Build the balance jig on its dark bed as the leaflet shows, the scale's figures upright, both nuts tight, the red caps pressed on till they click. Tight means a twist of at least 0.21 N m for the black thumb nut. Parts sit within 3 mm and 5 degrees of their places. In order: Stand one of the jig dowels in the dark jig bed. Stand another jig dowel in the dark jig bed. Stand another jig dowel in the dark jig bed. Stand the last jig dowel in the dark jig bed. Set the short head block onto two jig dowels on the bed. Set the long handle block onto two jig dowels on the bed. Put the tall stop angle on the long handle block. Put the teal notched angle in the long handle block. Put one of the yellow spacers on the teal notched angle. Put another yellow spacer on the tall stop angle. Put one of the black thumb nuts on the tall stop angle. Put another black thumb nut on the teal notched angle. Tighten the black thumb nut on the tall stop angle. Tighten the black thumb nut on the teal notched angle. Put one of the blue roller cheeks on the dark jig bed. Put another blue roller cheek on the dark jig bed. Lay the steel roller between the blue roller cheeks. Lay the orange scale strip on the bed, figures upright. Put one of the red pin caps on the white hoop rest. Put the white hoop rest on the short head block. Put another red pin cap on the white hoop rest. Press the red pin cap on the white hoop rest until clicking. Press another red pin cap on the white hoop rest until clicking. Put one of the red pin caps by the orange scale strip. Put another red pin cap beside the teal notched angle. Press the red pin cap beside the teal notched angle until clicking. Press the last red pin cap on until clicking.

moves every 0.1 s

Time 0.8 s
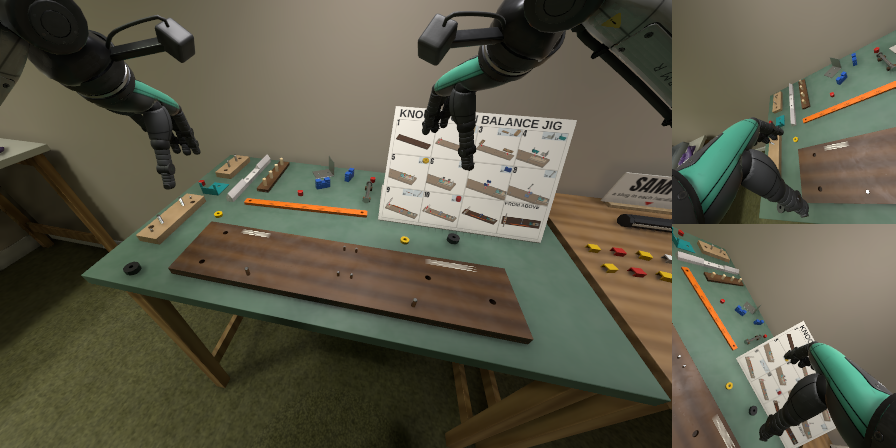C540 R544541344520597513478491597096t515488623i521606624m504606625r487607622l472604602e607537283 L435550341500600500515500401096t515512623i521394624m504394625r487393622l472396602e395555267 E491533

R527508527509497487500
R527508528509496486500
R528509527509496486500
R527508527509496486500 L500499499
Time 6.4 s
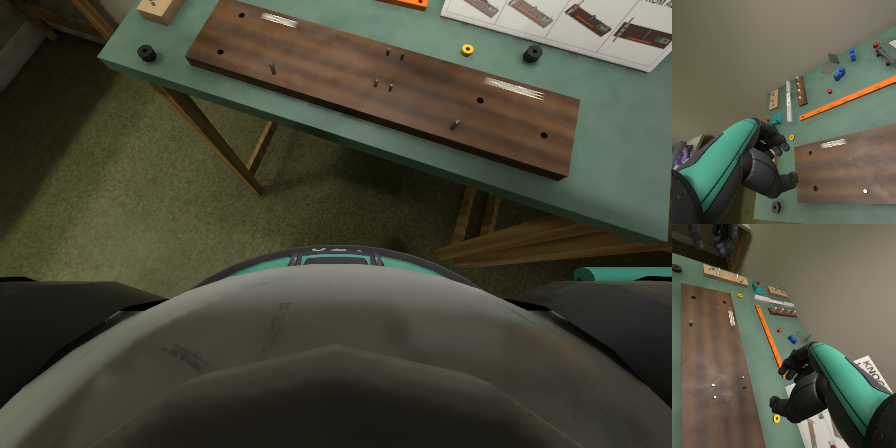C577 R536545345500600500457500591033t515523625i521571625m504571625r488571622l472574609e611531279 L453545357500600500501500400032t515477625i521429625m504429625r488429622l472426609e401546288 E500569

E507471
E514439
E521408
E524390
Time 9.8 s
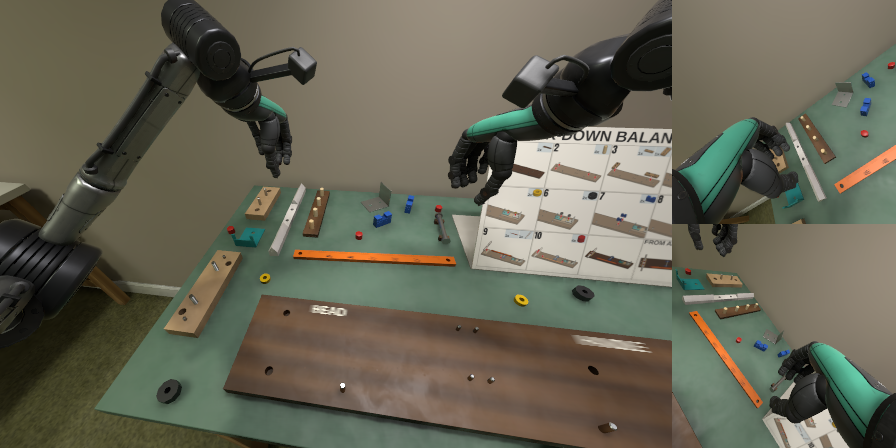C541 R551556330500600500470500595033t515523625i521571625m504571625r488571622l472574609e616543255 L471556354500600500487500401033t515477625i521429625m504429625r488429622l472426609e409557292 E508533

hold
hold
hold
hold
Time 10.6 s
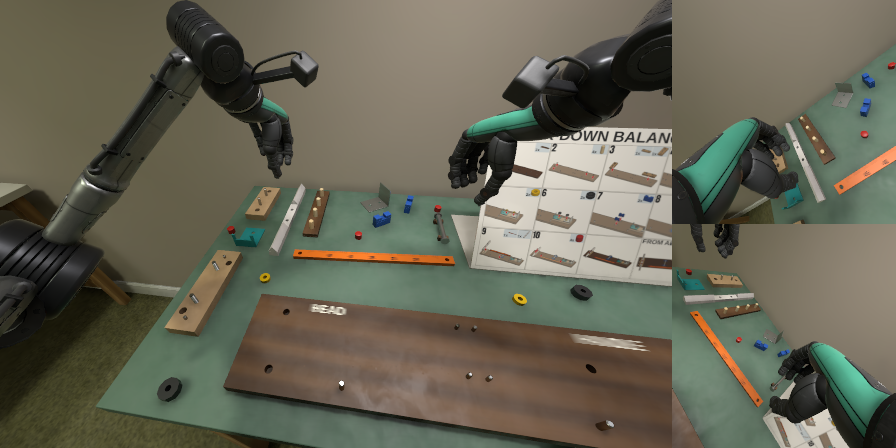C541 R551556330500600500470500595033t515523625i521571625m504571625r488571622l472574609e616543256 L471558356500600500487500401033t515477625i521429625m504429625r488429622l472427609e409558293 E508533

L508518523
L509521527500501500500r500501500l500501500
L511523529
L512523530501501500500t500499500
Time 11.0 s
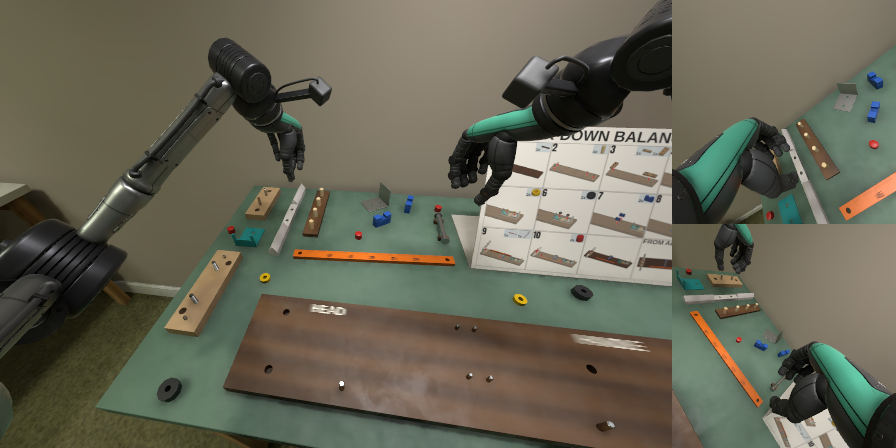C541 R551556330500600500470500595033t515523625i521571625m504571625r488571622l472574609e616543255 L475567367500600499485499401032t515477625i521430625m504430625r488429622l472427609e414560295 E508533

L512524531
L512524531501502500500i500501500m500501500r500501500l500501500
L512524531
L511525531
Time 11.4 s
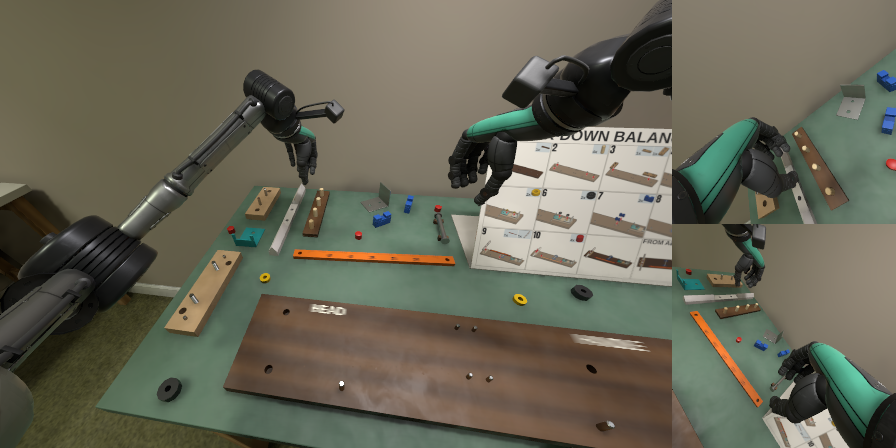C541 R551556330500600500470500595033t515523625i521571625m504571625r488571622l472574609e616543255 L480577380500600499483499401030t515476625i521431625m504431625r488430622l472428609e422561298 E508533

L511525531501501500500
L511526529
L508527520502501499500
L505528510
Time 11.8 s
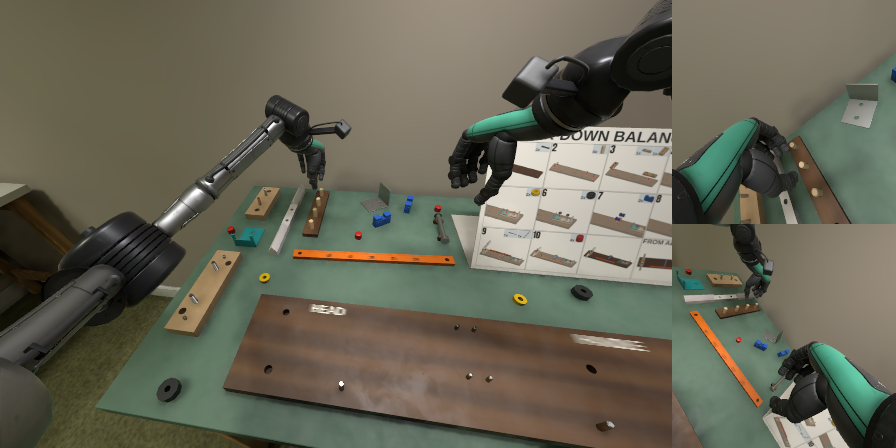C541 R550556330500600500470500595033t515523625i521571625m504571625r488571622l472574609e616543255 L484588390500600500481500402030t515476625i521431625m504431625r488430622l472428609e431561300 E508533

L502525503
L500519500
L499509500
L500503500500500500500
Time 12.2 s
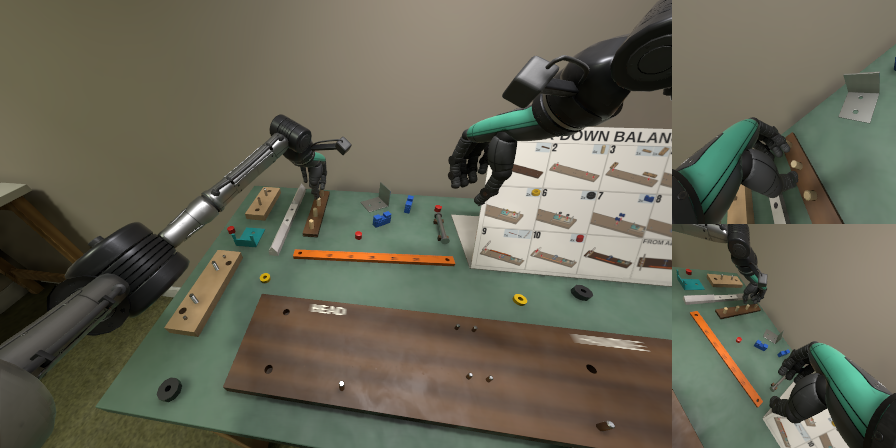C541 R551556330500600500470500595033t515523625i521571625m504571625r488571622l472574609e616543255 L484595391500600500482500402030t515476625i521431625m504431625r488430622l472428609e431565299 E508533

hold
hold
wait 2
L499499499
hold
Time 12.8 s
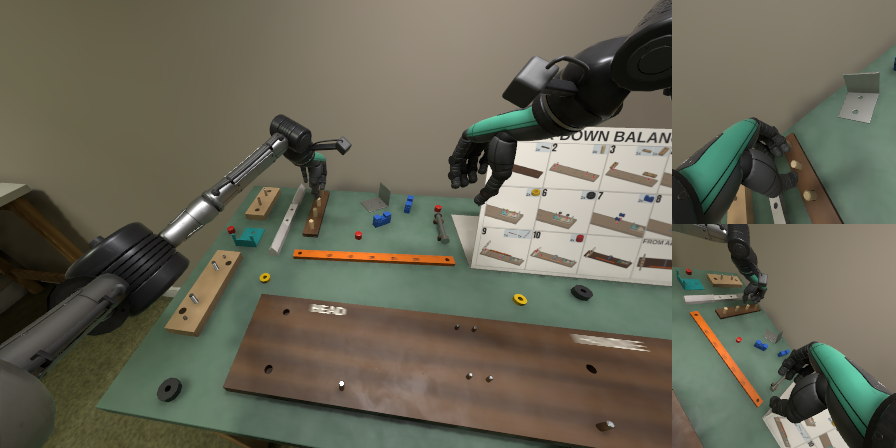C541 R551556330500600500470500595033t515523625i521571625m504571625r488571622l472574609e616543255 L484595391500600500481500402030t515476625i521431625m504431625r488430622l472428609e431565299 E508533

hold
L500499500
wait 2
L500503500
L500506500
L500509500
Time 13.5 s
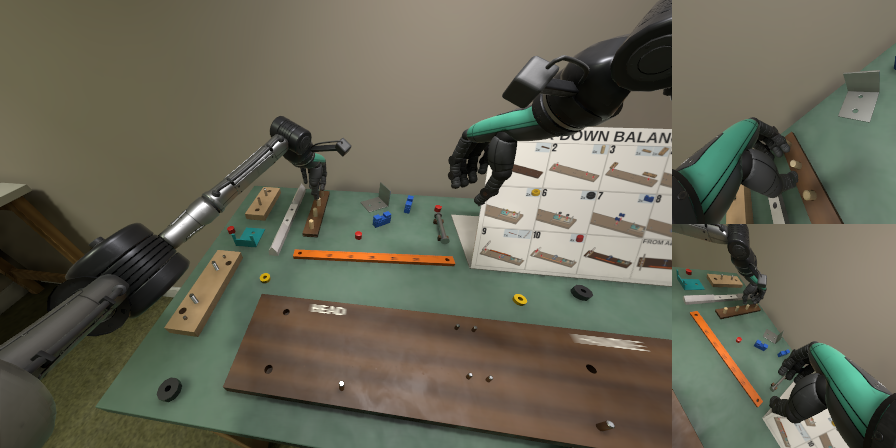C541 R551556330500600500470500595033t515523625i521571625m504571625r488571622l472574609e616543255 L484596391500600500481500402030t515476625i521431625m504431625r488430622l472428609e431565298 E508533

L500510501
L500512501
L500512500
L500509500e499500500
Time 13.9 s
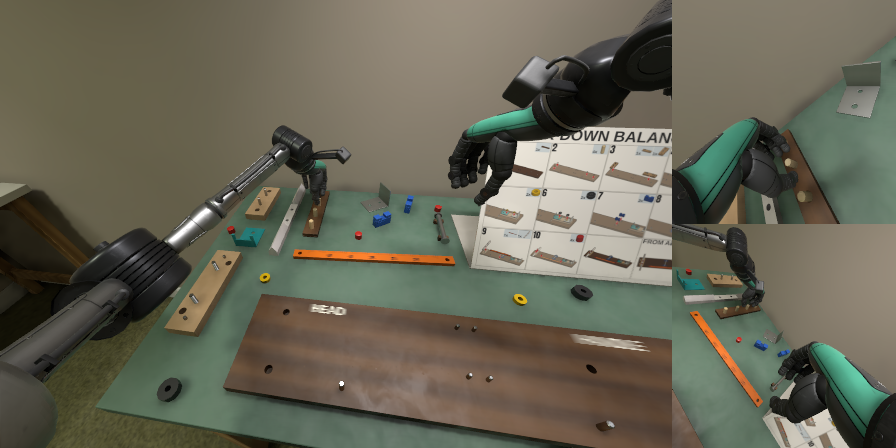C541 R551556330500600500470500595033t515523625i521571625m504571625r488571622l472574609e616543255 L484600391500600500481500402030t515476625i521431625m504431625r488430622l472428609e432567298 E508533

L500506500
hold
hold
hold
Lt500496500i500503500m500503500r500503500l500503500
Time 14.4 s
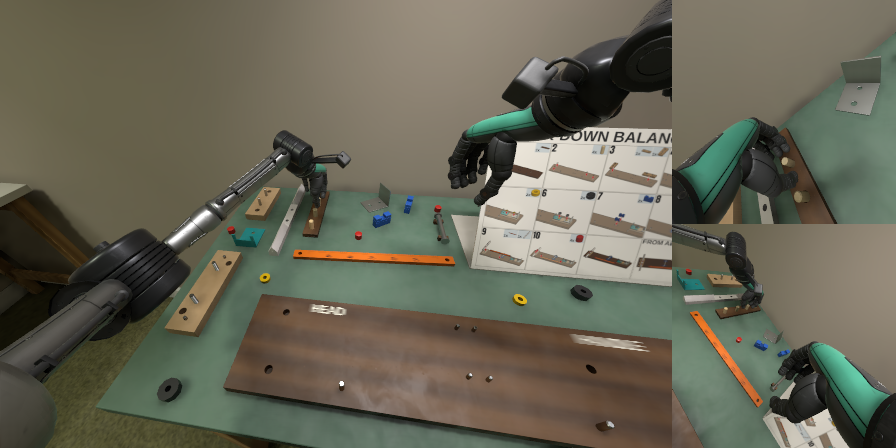C541 R551556330500600500470500595033t515523625i521571625m504571625r488571622l472574609e616543255 L484603391500600500481500402030t515476625i521431625m504431625r488430622l472428609e431567298 E508533

Lt500494500i500505500m500505500r500505500l500505500
Lt500494500i500505500m500505500l500505500
Lt500494500i500505500m500505500r500505500l500505500
Lt499495500i500505500m500505500r500505500l500505500
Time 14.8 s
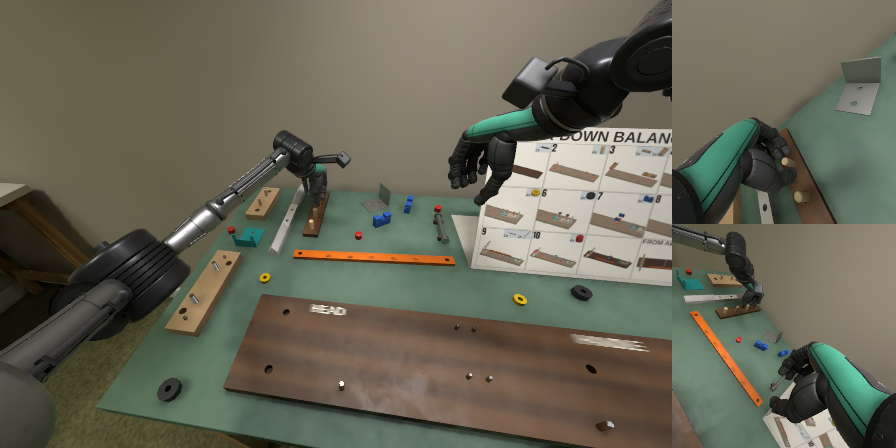C541 R551556330500600500470500595033t515523625i521571625m504571625r488571622l472574609e616543255 L484603391500600500481500402018t516470625i521436625m504436625r488435622l472434609e431567298 E508533

Lt499495500i500505500m500505500r500505500l500505500
Lt500495500i500505500m500505500r500505500l500506500
Lt500494500i500505500m500505500r500505500l501506500
Lt500494500i500505500m500505500r500505500l501506500
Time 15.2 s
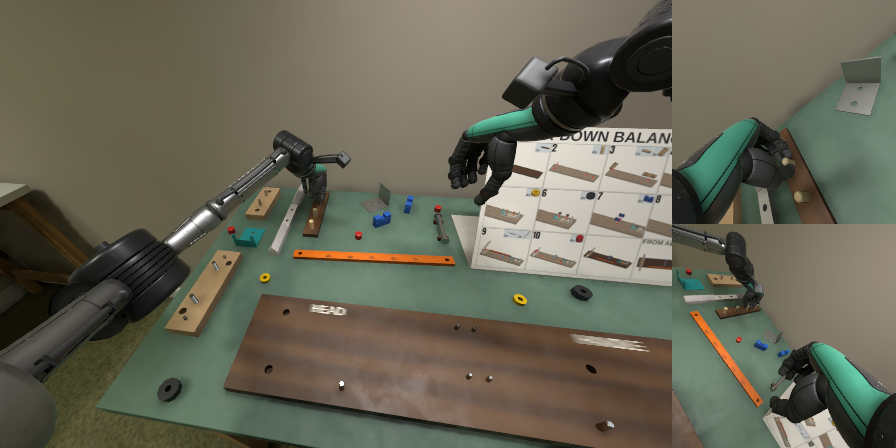C541 R551556330500600500470500595033t515523625i521571625m504571625r488571622l472574609e616543255 L484603391500600500481500402007t515464625i521442626m504442626r488442622l472441609e431567298 E508533

Lt500499500i500506500m500503500r500505500l500506500
L500500500t501492497i500504498m500502498r500505500
Lt502480492i499509496m500505497
Lt504469485i499513493m500507496
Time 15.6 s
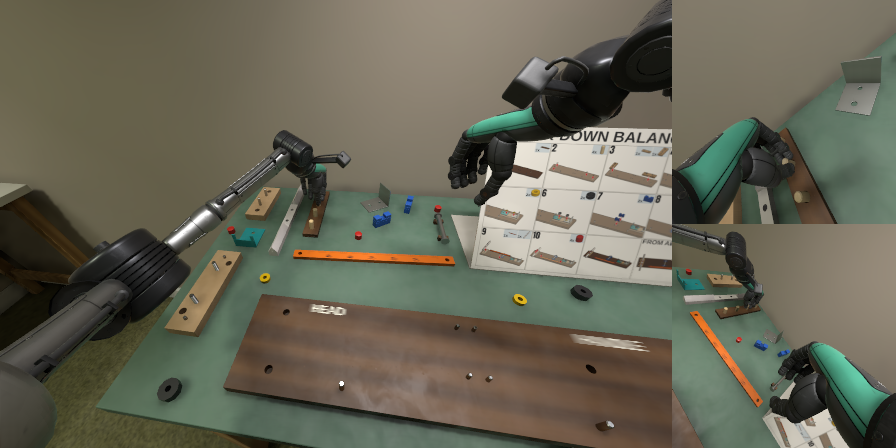C541 R551556330500600500470500595033t515523625i521571625m504571625r488571622l472574609e616543255 L484603391500600500481500402003t515462625i521444625m504443625r488448622l472446609e432567298 E508533

Lt503477490i499511495m500507497
Lt501483492i499509496m501510495r500501500
Lt500486494m502513494
hold
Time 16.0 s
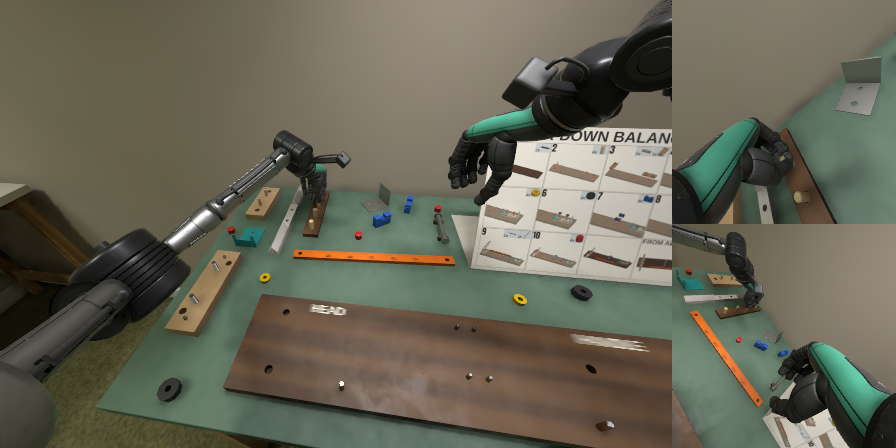C541 R551556330500600500470500595033t515523625i521571625m504571625r488571622l472574609e616543255 L484603391500600500481500402000t516456622i521447624m503441626r488449622l472447609e432567298 E508533

Lt500484494i499509497m502514494
Lt500484493
Lt501482492i499509496m501514493
L500498500
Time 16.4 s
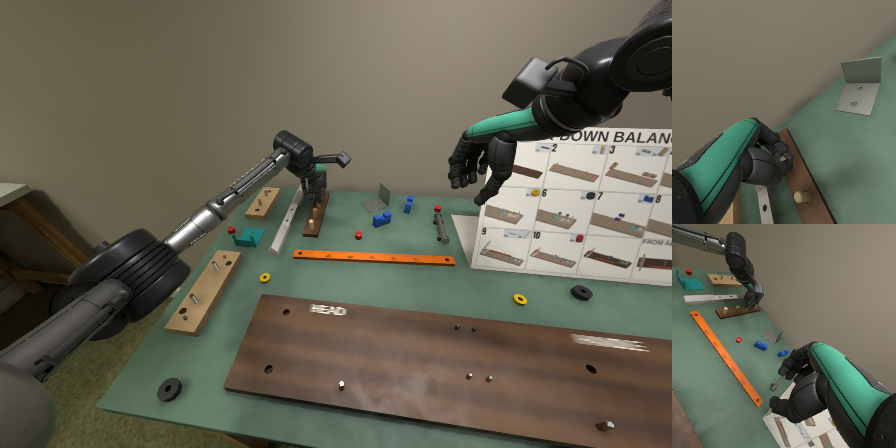C541 R551556330500600500470500595033t515523625i521571625m504571625r488571622l472574609e616543255 L484603391500600500481500402000t516457623i521448624m504440627r488449622l472447609e432567298 E508533

L500497500t501481491m501515492
L500495500i499510496l501501500
L500494499t501480491m502515493
L500493499t500481491i499512495
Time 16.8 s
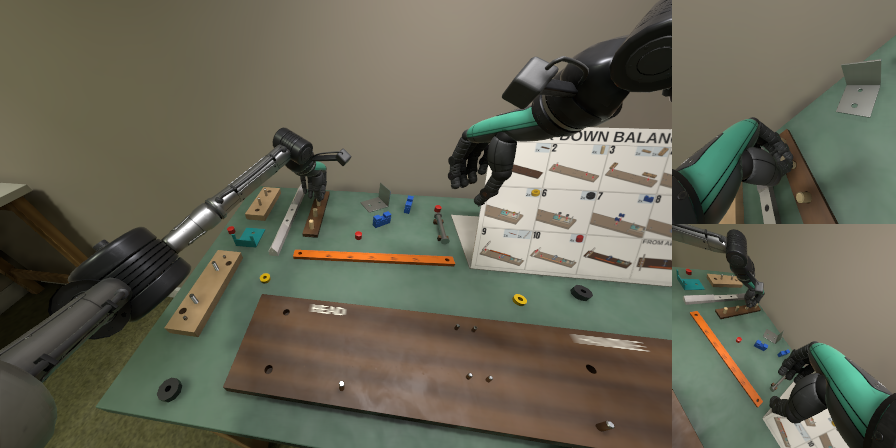C541 R551556330500600500470500595033t515523625i521571625m504571625r488571622l472574609e616543255 L484601391500600500481500402000t516456623i521447624m503441626r488449622l473447609e431566298 E508533

L500493500
L500494500t500480490m502516492
L500496500t500479490i499512494
Lt500478490i499513494
